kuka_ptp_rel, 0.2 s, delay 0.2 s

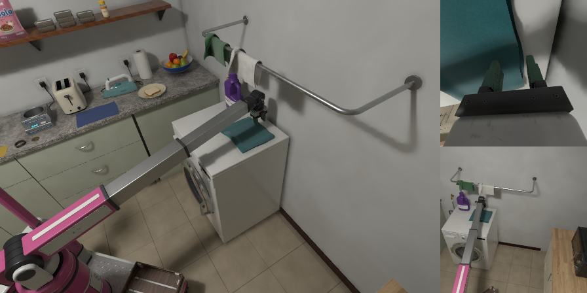R joints -52 97 394 401 -1 -91 -83, 766 1064 909, 8 9 -99, 70 71 12, 45. Camera 915 -167 1860, -24 69 -68, 96 25 -9

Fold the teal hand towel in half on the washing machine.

PTP_REL {A1 -0.15, A2 1.56, A3 -14.1, A4 -14.2, A5 0.19, A6 -1.23, A7 0.16}
GRIP(48.9)
